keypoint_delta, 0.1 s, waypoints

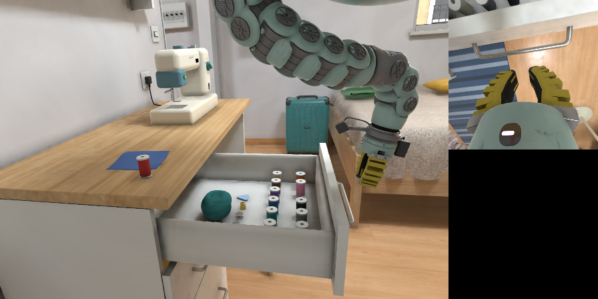R 313 307 625, -22 97 5, 22 1 97, 21. Camera 1002, -2 33 94, 100 7 0

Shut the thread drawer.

R500506499501500506500500497
